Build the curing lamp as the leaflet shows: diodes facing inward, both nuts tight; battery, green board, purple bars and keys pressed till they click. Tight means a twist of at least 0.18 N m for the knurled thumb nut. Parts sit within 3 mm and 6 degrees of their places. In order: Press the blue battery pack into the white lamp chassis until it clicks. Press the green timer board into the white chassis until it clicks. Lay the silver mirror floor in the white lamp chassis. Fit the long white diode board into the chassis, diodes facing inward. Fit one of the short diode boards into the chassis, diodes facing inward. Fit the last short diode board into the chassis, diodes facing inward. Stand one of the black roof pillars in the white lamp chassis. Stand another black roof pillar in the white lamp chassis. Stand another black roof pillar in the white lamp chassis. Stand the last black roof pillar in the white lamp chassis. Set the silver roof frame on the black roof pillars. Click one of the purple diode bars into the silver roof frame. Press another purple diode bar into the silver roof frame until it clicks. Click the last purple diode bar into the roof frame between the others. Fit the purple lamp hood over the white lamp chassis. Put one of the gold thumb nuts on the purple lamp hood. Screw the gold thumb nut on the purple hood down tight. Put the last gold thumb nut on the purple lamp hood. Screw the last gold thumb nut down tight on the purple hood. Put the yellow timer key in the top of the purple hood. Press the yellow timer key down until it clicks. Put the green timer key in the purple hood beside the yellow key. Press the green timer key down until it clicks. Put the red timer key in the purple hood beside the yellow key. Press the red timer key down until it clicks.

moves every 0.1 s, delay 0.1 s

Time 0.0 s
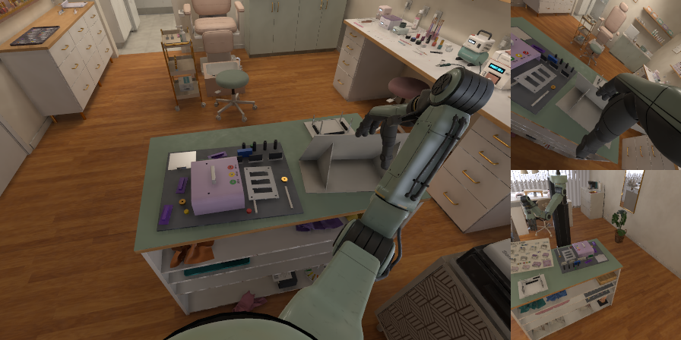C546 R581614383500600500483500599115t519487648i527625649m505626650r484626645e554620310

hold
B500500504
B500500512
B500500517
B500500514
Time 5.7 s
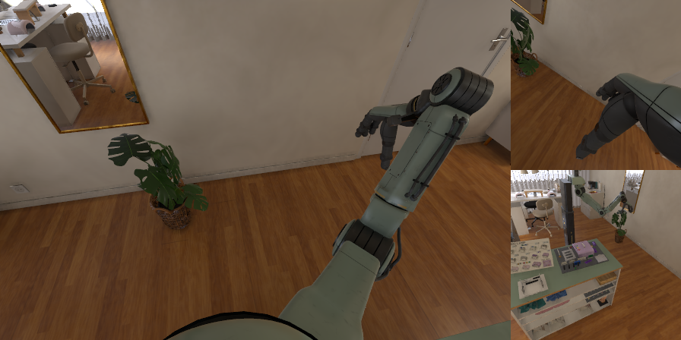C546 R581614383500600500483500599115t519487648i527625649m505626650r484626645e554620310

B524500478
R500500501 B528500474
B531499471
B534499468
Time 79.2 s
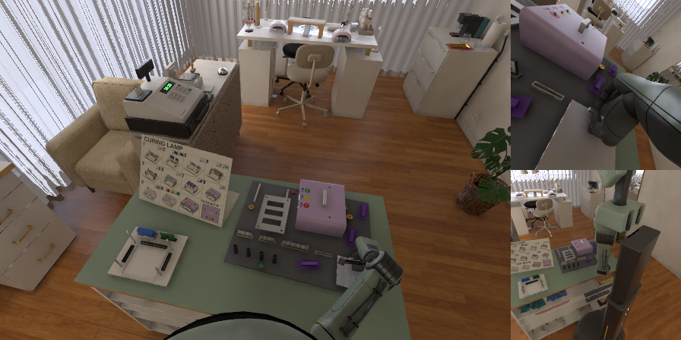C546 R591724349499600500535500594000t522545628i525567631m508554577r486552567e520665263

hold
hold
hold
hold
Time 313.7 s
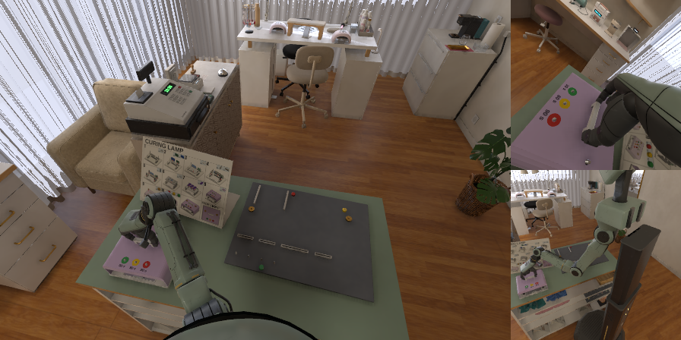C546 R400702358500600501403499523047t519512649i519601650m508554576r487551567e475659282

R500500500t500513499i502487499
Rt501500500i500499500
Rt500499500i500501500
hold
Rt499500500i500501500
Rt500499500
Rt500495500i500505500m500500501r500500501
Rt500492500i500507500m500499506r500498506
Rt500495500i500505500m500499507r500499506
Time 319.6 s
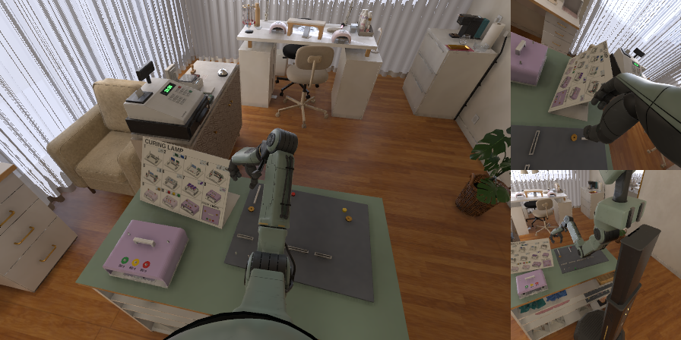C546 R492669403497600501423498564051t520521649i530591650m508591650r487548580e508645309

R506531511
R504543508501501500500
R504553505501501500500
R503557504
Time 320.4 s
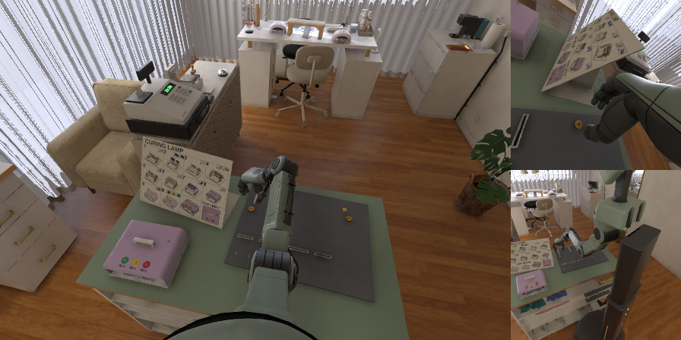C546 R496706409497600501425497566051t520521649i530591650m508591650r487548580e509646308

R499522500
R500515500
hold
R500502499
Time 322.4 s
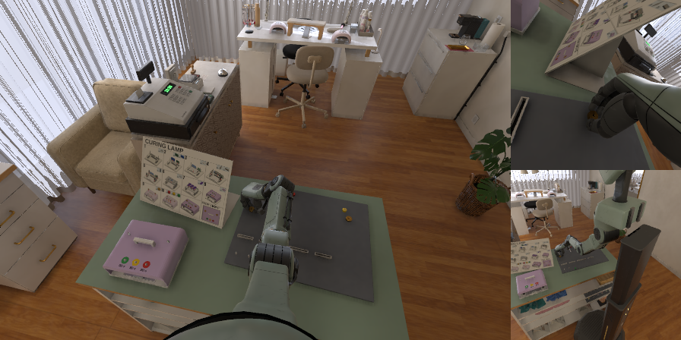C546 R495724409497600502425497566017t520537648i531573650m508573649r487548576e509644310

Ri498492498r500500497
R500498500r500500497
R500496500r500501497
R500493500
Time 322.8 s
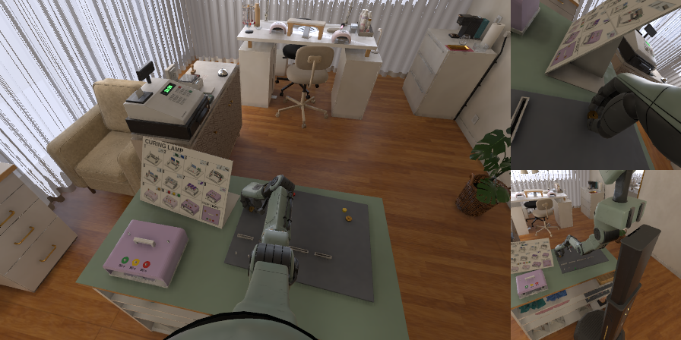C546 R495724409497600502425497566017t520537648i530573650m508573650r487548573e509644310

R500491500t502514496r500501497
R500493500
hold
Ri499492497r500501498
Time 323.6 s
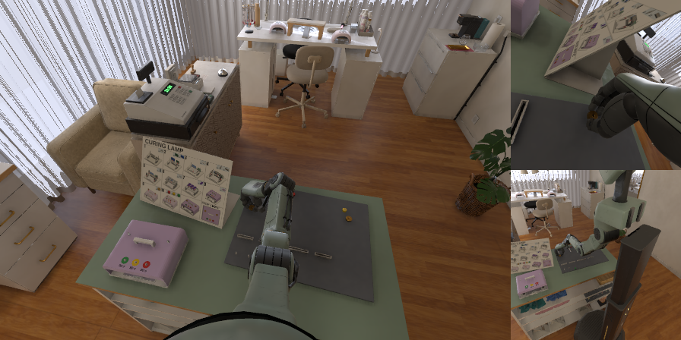C546 R495721409497600502425497566017t520537648i531573650m508573650r487550568e509645309

R500494499
R499489497500499500500
R496482492500498500500
R493477486500496500500
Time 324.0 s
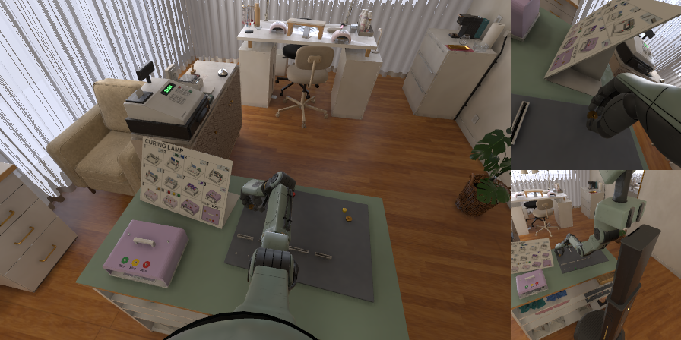C546 R495717408497600503424496565017t520537648i531572650m508573650r487552567e508647306

R489476477500494500500
R486476470499493500500
R481478462499491500500
R477479457499489500500
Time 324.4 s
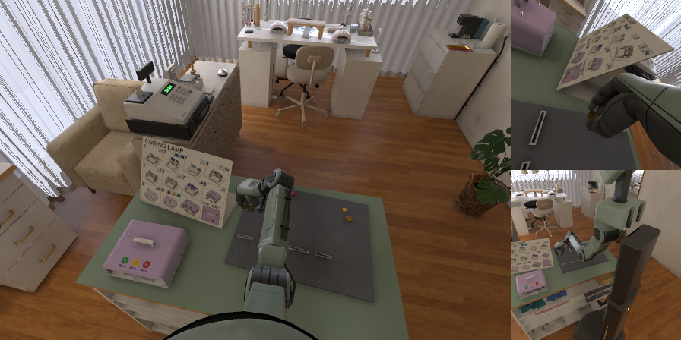C546 R490706397498600503419496558017t520537648i531572650m508573650r487552567e506655295

R472481454499488500500
R469483455499487501500
R464487458499486501500
R460490463499486500500
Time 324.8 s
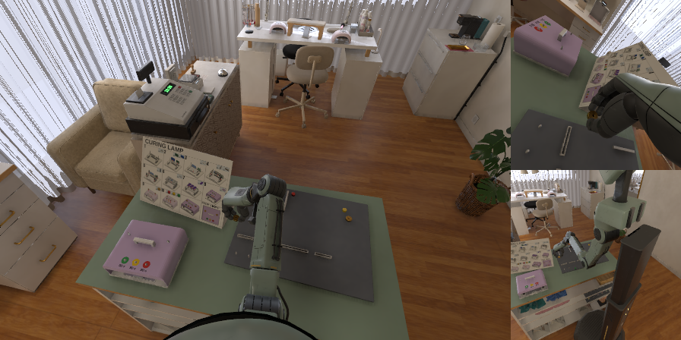C546 R475698375497600503409496540017t520537648i531572650m508573650r487552567e501662283

R455492468499486500500
R451493474499486501500
R448495480499486501500
R446497485499486501500
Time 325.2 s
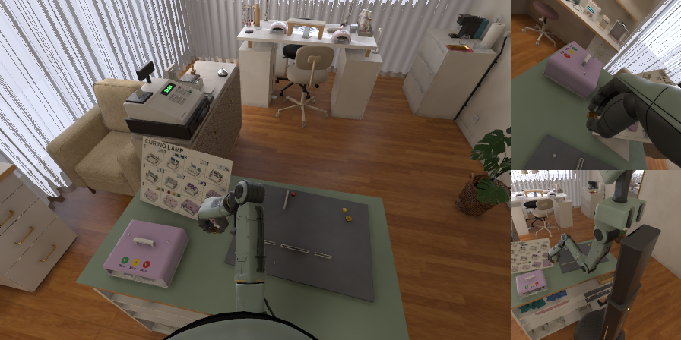C546 R457695364497600503403496523017t520537648i531572650m508573650r487552567e495663279

R445499491499487501500
R447500495500488501500
R452501497500489501500
R459502499500491501500
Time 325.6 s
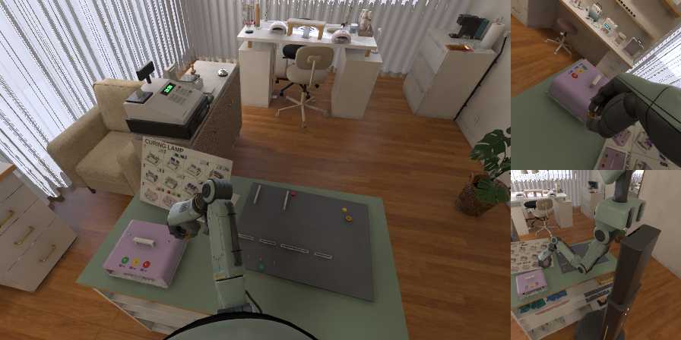C546 R434694360497600502400497504017t520537648i531572650m508573650r487552567e487661284

R467504500500493501500
R474506500500495501500
R484507500500497501500
R494509500
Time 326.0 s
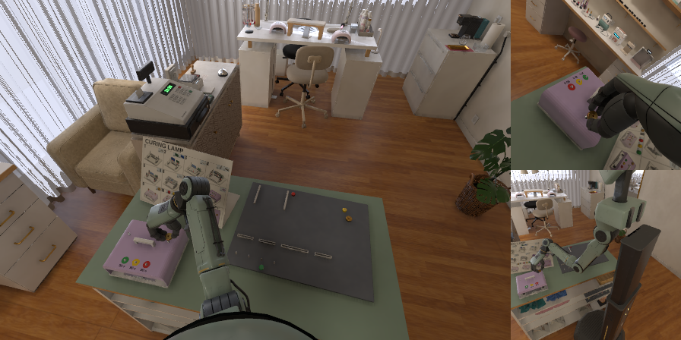C546 R421697360496600501400496494017t520537648i531572650m508573650r487552567e482658288

R499506500
hold
hold
R500500500502500500500
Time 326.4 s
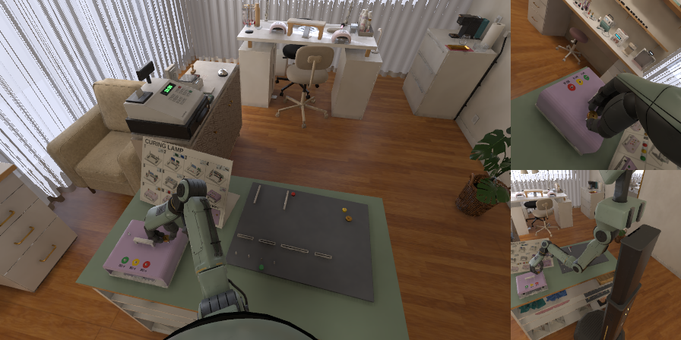C546 R420699360496600501400496494017t520537648i531572650m508573650r487552567e482658287

R500500499504500500500
R500499499504500499500
R500499499503500499500
R500499499502500500500
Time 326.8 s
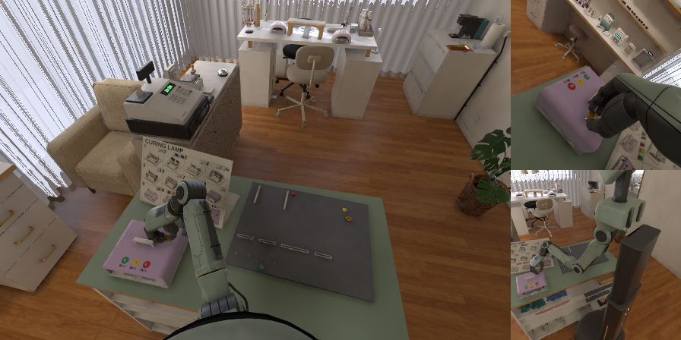C546 R420698360497600506400497494017t520537648i531572650m508573650r487552567e482659285

hold
hold
R500503500
R500506500
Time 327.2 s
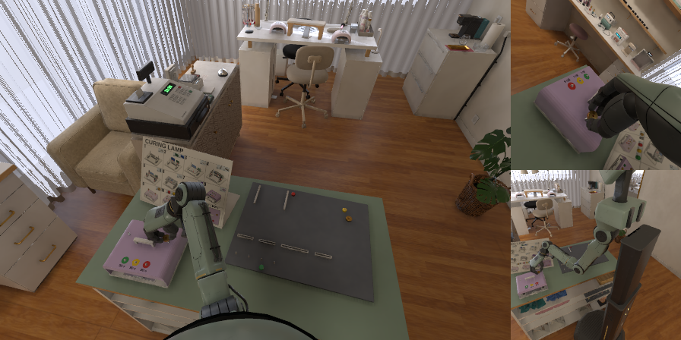C546 R420699360496600507400497494017t520537648i531572650m508573650r487552567e482660284

R501506500t500514496
R501505500
R500504500
R500504500
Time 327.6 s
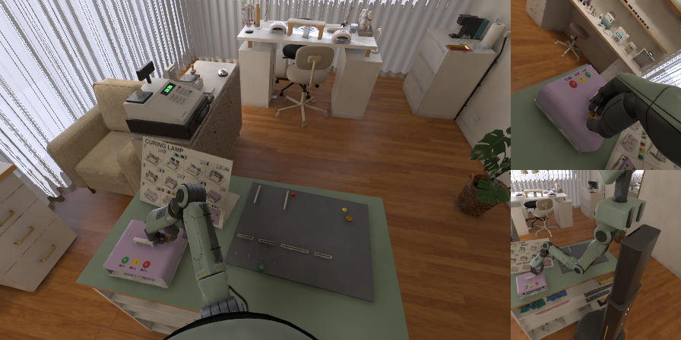C546 R420701360496600507400497494017t519537648i531572650m508573650r487552567e483660284

R500504500
R500503500
hold
Rt502509498m500497499
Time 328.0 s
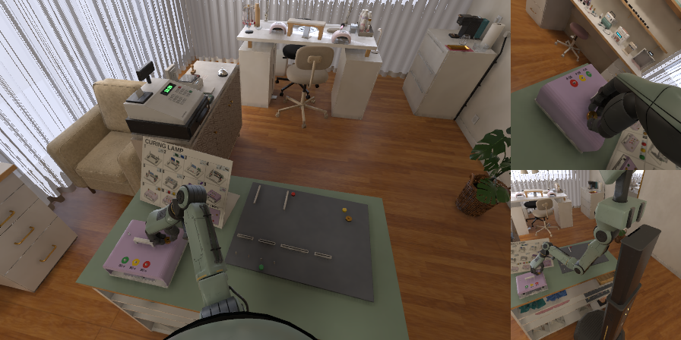C546 R420702360496600507400497494011t518541647i531571649m508571649r487552567e482660284

Rt502505499i499494499m500496499r500499501
hold
Rt502507498i499493498m500495498
Rt502509498i499492498m500494498
hold
Rt502504499i499497498m500498498r500499502
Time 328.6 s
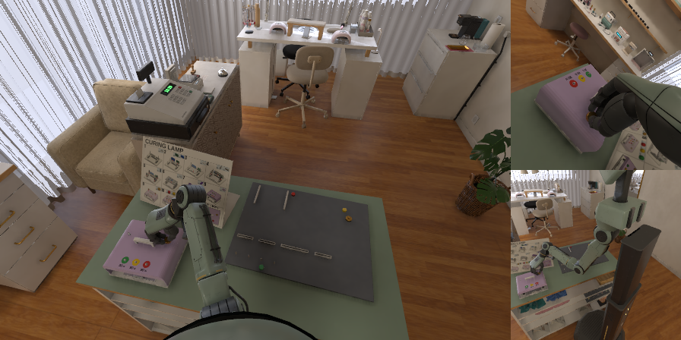C546 R420702360496600507400497494007t519544647i531570650m508570649r487551568e482660284

R501503500t501495501i500505500m500505500r500498507
R501502500t501489502i500510500m500510501r500498510
Rt501487502i500510500m500510501r500498510
R500503500498500500500t501486502i500507500
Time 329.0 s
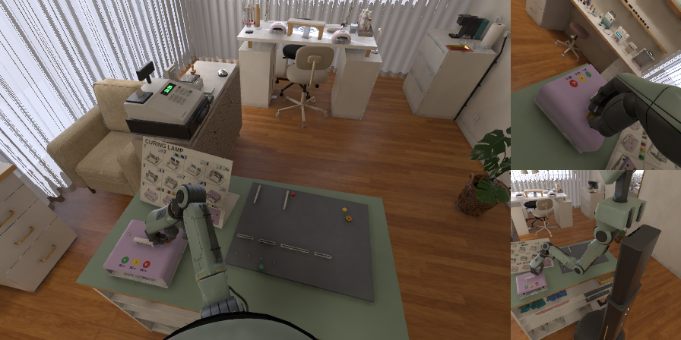C546 R420702360496600507400497494017t519541647i531576650m508576650r487549576e482660284

R501503501496500500500t501490501m500502500
R501502501495500500500t500497500
R500501501496500500500t500502500i500499500
R500501501497500500500
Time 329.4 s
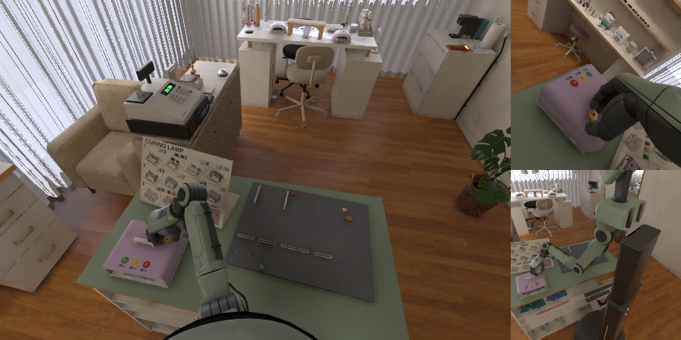C546 R421703360497600501400497494033t520529649i531581650m508580650r487548580e482658287

hold
hold
hold
R500501499500510500500t499503500i500497500m500496500
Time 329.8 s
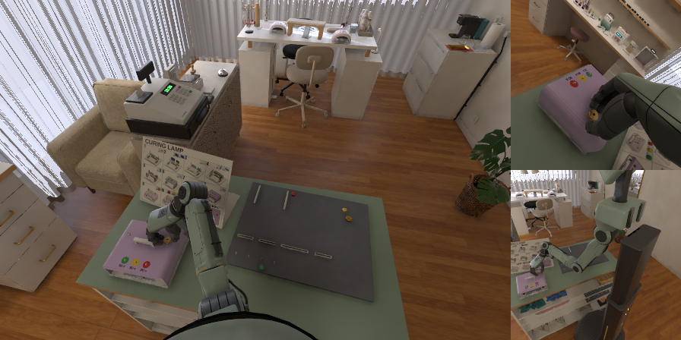C546 R421703360497600499400496494029t520532649i531580650m508580650r487548580e482658288

R501502499500521499500t499505500i500496500m500495500
R501502498501529499500i500496500m500495500
R500500498501534500500t501500500i500501500m500499500
R500500499501535501500t501507498i499497499m500497498r500500498
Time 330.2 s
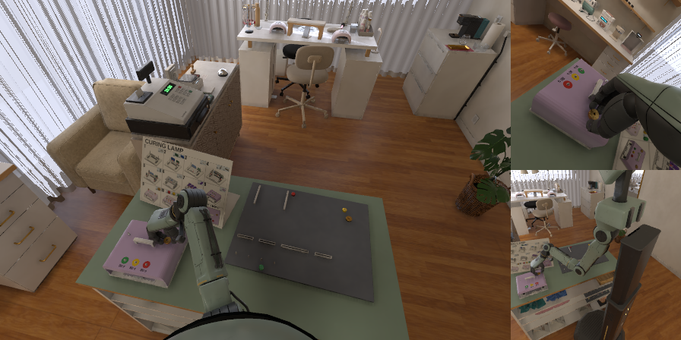C546 R421704360498600500404498528021t519536649i531576650m508576650r487548580e485663276

R500500499501533500500t502515496i499493498m500493497r500500496
R500500499501531500500t502523492i498489497m499489495
R499500499501531500500t502522492i498489496m499488495r500500496
R499500499500531500500i498488496m499488495r500500496
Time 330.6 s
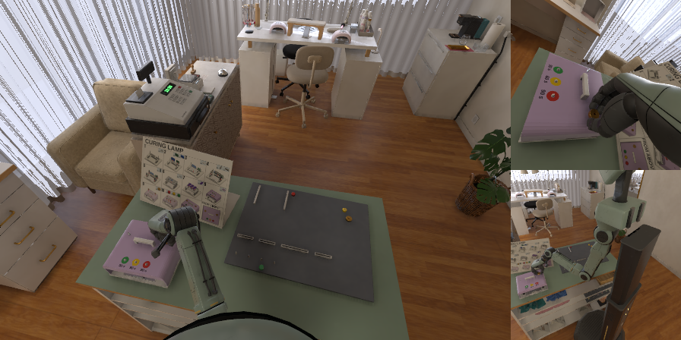C546 R421704359498600502429497571017t520540648i530575649m508575649r487548576e486667265

R499500500500530500500t502520493i499489497
R499499500501530499500t502519494m500489496r500500497
R499499500501530499500t502519494r500501497
R499500500500531500500t502517495i498491498m500491497r500501497
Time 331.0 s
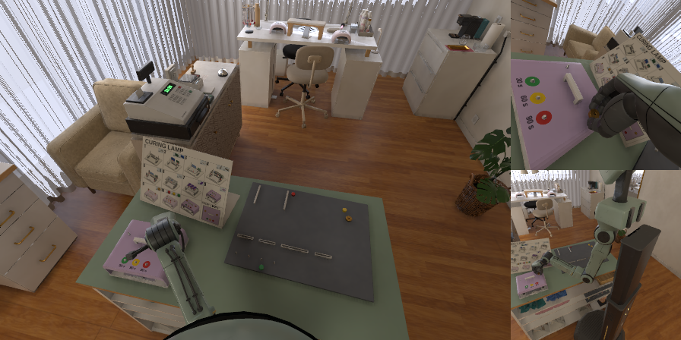C546 R421704359499600503468497595016t520540648i531575649m508575649r487548572e484667262

R499500500500532500500t502515495i498492498m500492497r500501497
R499500500500533499500t501513496i498494498m500493497r500501498
R498500500500535499500t501511497i499494498m500494498r500501498
R498500500500537499500t501510497i499495498r500502499
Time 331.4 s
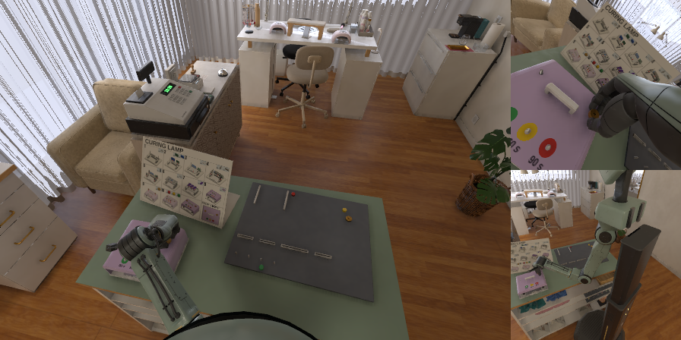C546 R420704359500600503518497598017t520539648i530575650m508575649r487550569e476665266

R499500500499539499500m500495498r500502499
R499500500499540499500
R499500501499541499500m500494498
R499500501499542499500t501512497
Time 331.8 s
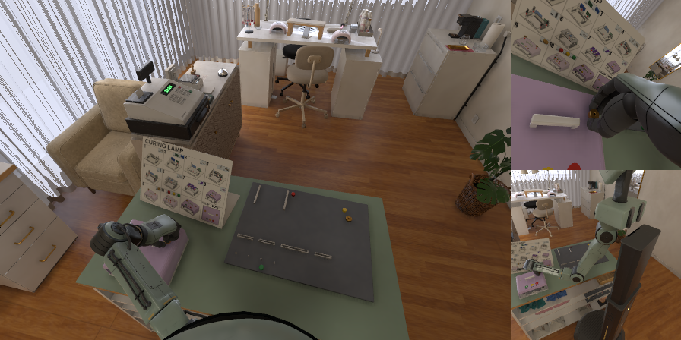C546 R420704360502600503570497571018t520538648i531575649m508575650r487552568e461657277

R499499501499533499500t502513496i499494498m499493497
R499499500499516499500t502514496
R500499500499504500500t502513496
Rt502514496i499493498
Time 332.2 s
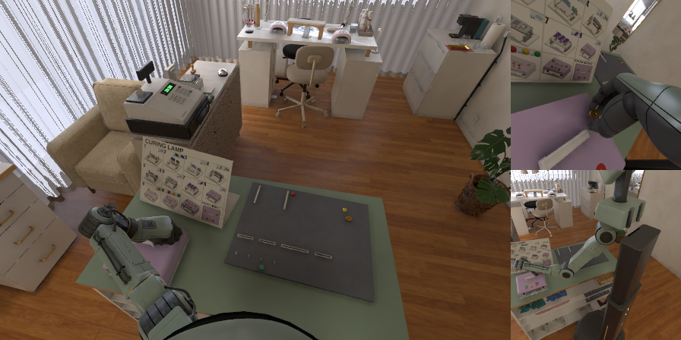C546 R420704359503600502592496539017t519539648i531575649m507575649r487552568e454650284

hold
R500500500500499500500t501508498i499496499m500496499
R500499500500497500500t500501500i500499500m500499500
R500499499500492500500t500499500i500501500m500501500
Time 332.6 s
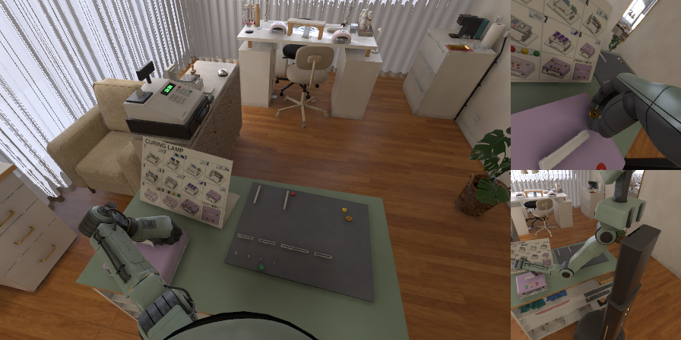C546 R420704360503600502591497540018t519539648i531575649m507575650r487552568e455651283

R500499499500484500500
R500500499500474500500t500499500i500501500m500501500
R501501499500464500500t500499500i500501500m500501500
R501500499500459500500i500501500m500501500
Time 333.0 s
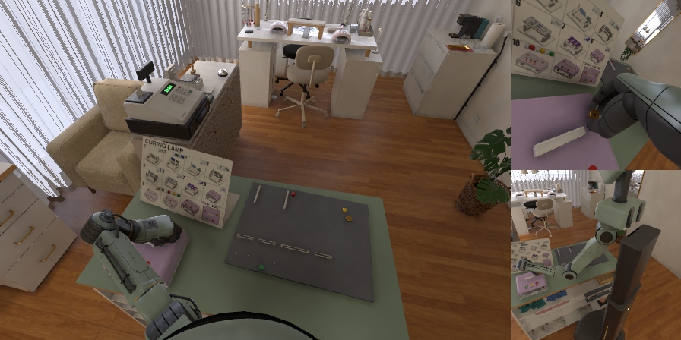C546 R420704359503600502574497567021t520537648i531577650m507576650r487552568e463658275

R502500499500459500500
R502500500500460501500
R501501500501463501500
R501501500501465501500
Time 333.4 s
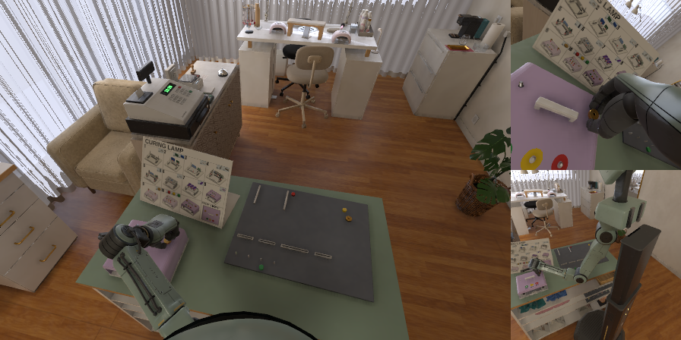C546 R420703359501600502522497598022t520536648i531578650m507577650r487552568e477665266

R501500500500467501500i500499500
R501500500500468501500t500499500m500501500r500499501
R501500500500469501500t500498500i500501500r500498506
R502501500500470501500i500501500
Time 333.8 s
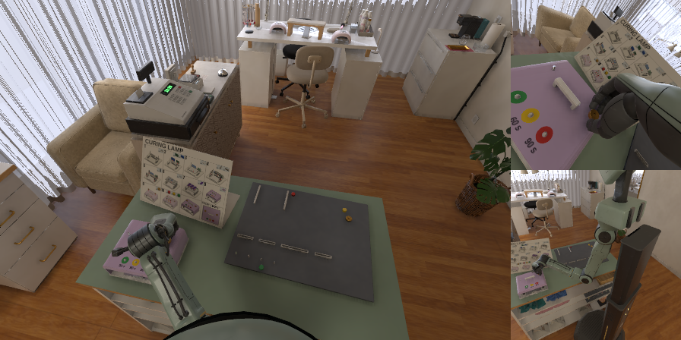C546 R420703359500600503472497596023t520536648i531577650m507578650r487551568e484667263

R501501501500471501500r500498506
R501500501499471501500m501501500r500499505
R501500501499470501500t500499500i500501500r500499505
R501500501499469501500
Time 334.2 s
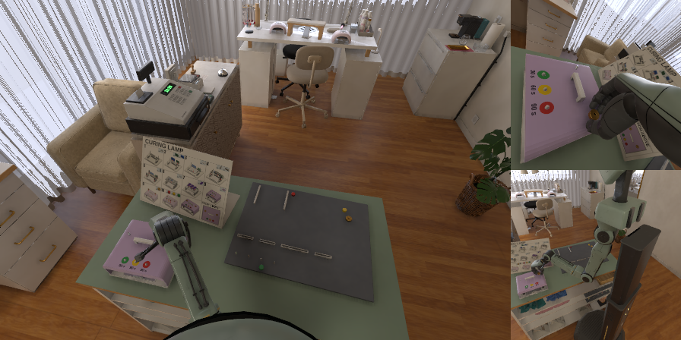C546 R421703360498600503432497574025t520534648i531578650m508579650r487549576e486666266

R501501501499468500500r500500503
R501500502499467500500
R500500502499466500500
R500500501499464500500
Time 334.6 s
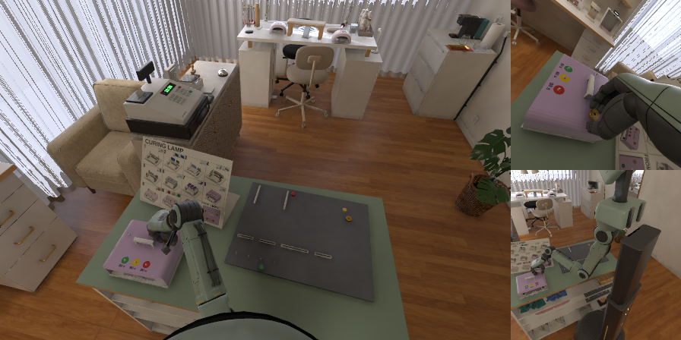C546 R421704360498600502405497532027t519534648i531579650m508579650r487549580e484663278

R500500501499462500500
R500500501499461500500
R500499501498469500500
R500499501498485500500
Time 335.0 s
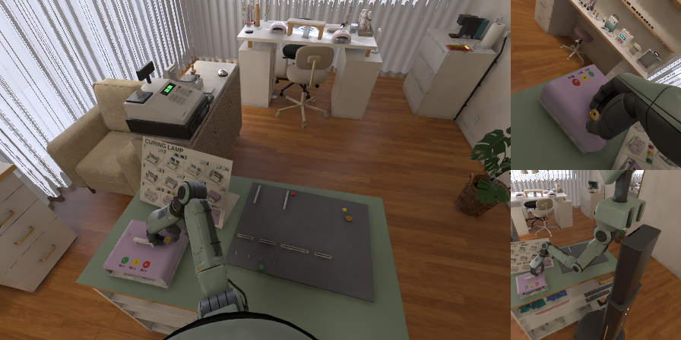C546 R421704360497600501403497476026t519534648i531579650m508579650r487549580e480655293

R501499499499496500500
R501499498
hold
Rt500502500i500498500m500498500
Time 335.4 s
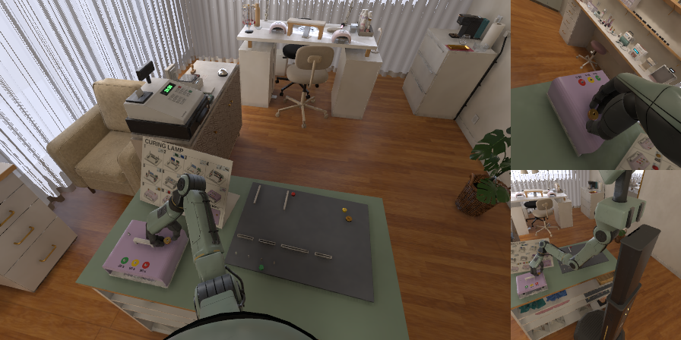C546 R421703360497600499405497469026t519534648i531579650m508578650r487549580e479654295

R500501499500503500500t500503500i500496500m500496500
R500501499500509500500
R500500499500518500500t500503500i500497500
R501500500500526500500t501505499i499498499m500498499r500500499
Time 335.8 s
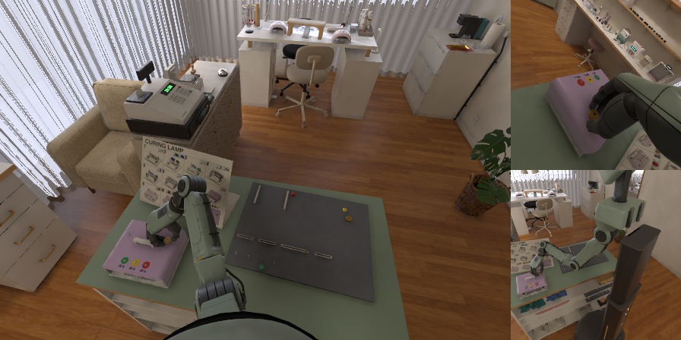C546 R421704360497600499402497479021t519536648i531576650m508575650r487549580e481657290

R501500499500533500500t502516496i499493498m500493497r500500496
R500500499500537500500t503524492i498489496m499488495
R500500499501537500500t502521493m499489495r500500496
R499500499501535500500i498489496m499488495r500500497
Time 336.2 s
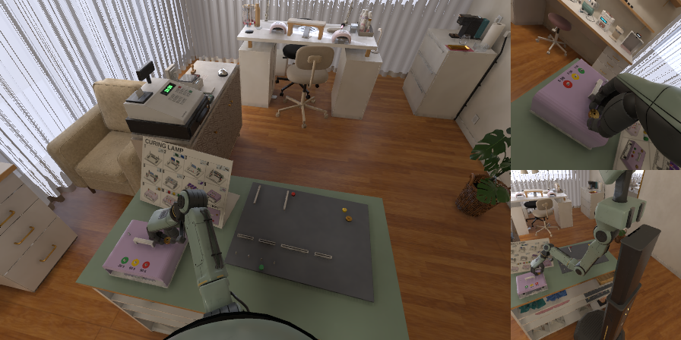C546 R421704360497600500404497529016t520539648i531575649m508574649r487549576e485664275

R499499499501533500500t502517494i498490497m500490496r500500497
R500499500501532500500t502517495i499491498r500500497
R500500500500531500500t502515495i499492498m500491497r500501497
R499499499500530500500t501514496m500492497r500501497
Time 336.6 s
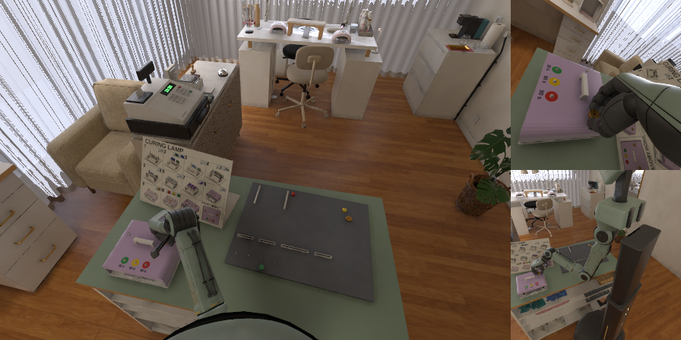C546 R421704360498600502435497576016t520539648i531574650m508574649r487549572e486667265

R499500499501529499500t501513496i499493498m500493497r500501497
R499500500501529499500t501511497i499494498m500493497r500501497
R499500500500530500500t501510497
R499500500500530500500i499495499m500494498r500501498
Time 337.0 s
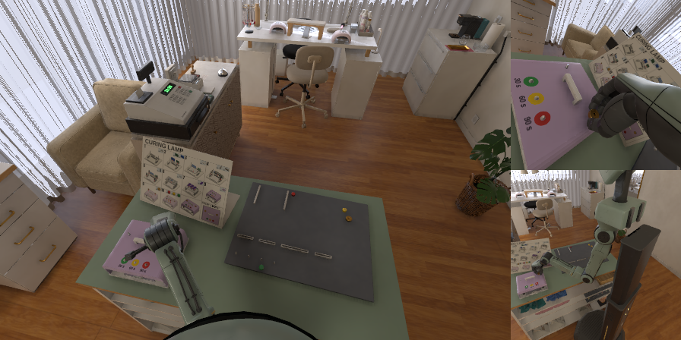C546 R420704360499600503469497595017t519539648i531574649m508574649r487550569e483667263

R499500500500531499500t501510498r499501499
R499500499500533499500i499496499m500495498
R499500500500535500500t501509498
R499500500500538500500t501508498i499496499m500496498
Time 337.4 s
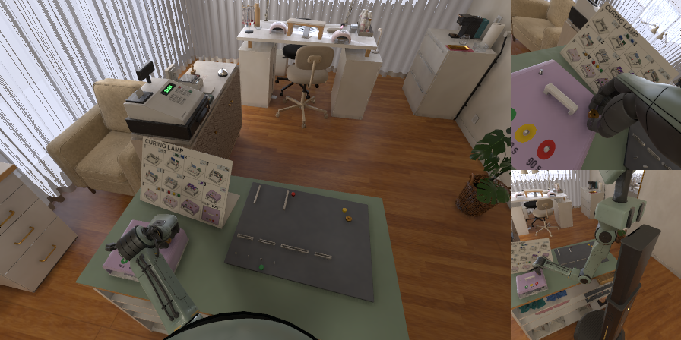C546 R420704359500600503518497598017t519538648i531574650m508574650r486551567e475664266

R499500500499539499500t501506498i499497499m500496499
R499500501499540499500t501505498i499498499m500497499
R499500501499541499500t501504499
R499500500499530499500t501506499
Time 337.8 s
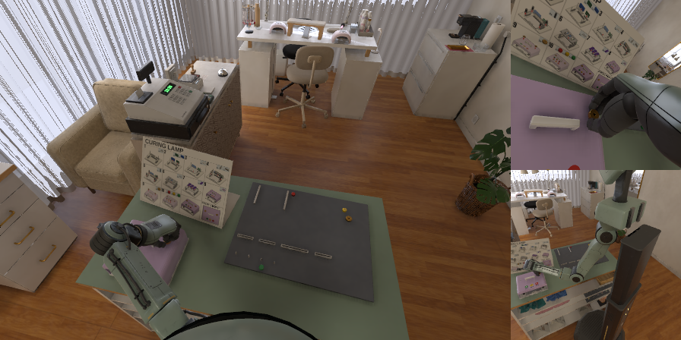C546 R420704360502600503571497570018t519537648i531574649m508574650r486551567e461657277

R499499500499513499500t502510498i499496499m499495498
Rt502512497i499495499m499494498
Rt502511497
Rm500493498
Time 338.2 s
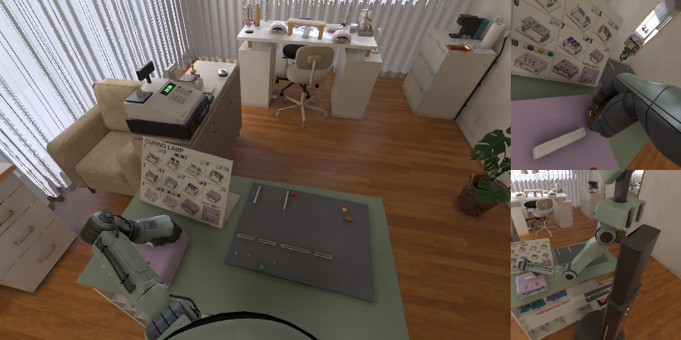C546 R420704360503600502583496555017t519538648i530575650m508574650r486551567e458654280

R500500500500499500500t501505499i500497499m500497499
R500500500500497501500t500499500i500500499m500501500
R500500499500489501500i500501500
R500500499500480500500t500499500i500501500m500501500
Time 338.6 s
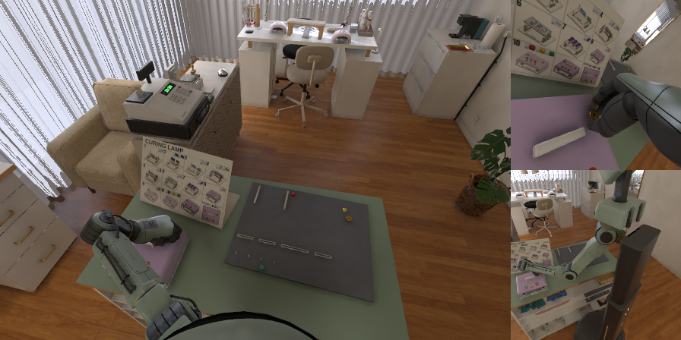C546 R420704360502600502581497559019t519537648i531575649m508575650r486551567e460656278

R501500499500471500500t500499500i500501500m500501500
R501501499500465500500t500498500i500501500m500502500
R501501499500462500500t500498500i500502500m500503500
R502500500500462500500m500502499
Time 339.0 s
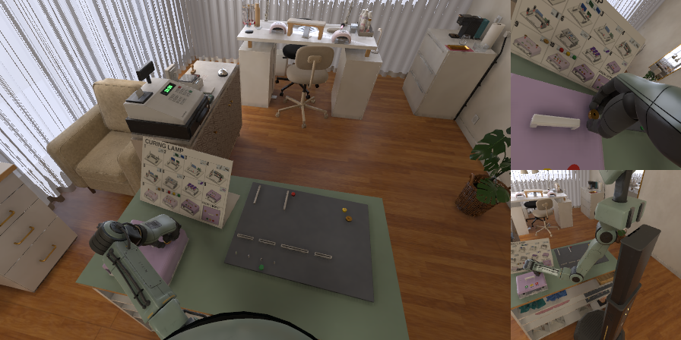C546 R420704359502600502545497589023t519536648i531577650m508577650r486551567e471663269

R502500500500464501500r500500501
R502500500500466501500t500499500r500498506
R501500500501467501500r501497508
R501501500500468501500r501497508
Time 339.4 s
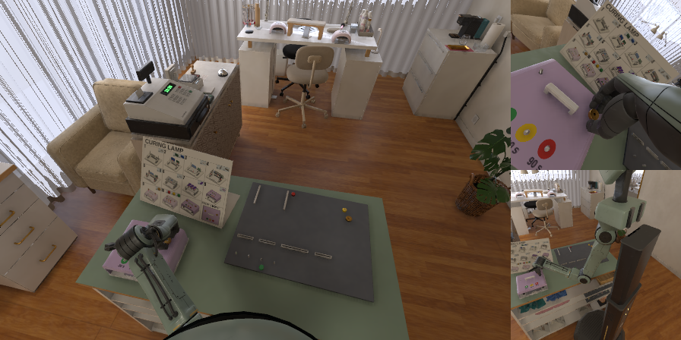C546 R420703359501600503492497600025t519534648i531579650m508579649r486550571e481666263

R501501500500470501500r501499506
R501500501500470501500m501500500r500500504
R501500501500470501500
R501500501499470501500r500500502
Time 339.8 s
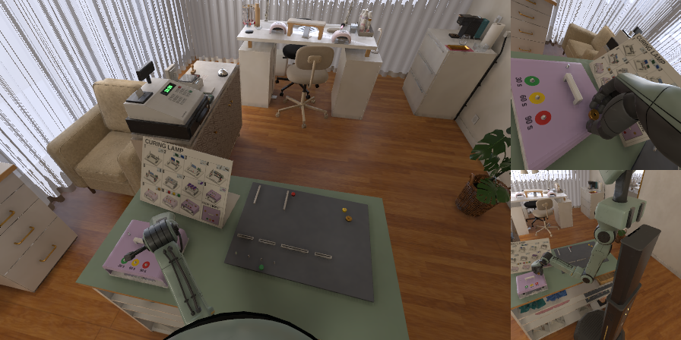C546 R420703360499600503448497585026t519534648i531579650m508579649r487548578e485667264

R501501501499470501500
R501500501499469500500
R501500501499468500500
R501500501499466501500
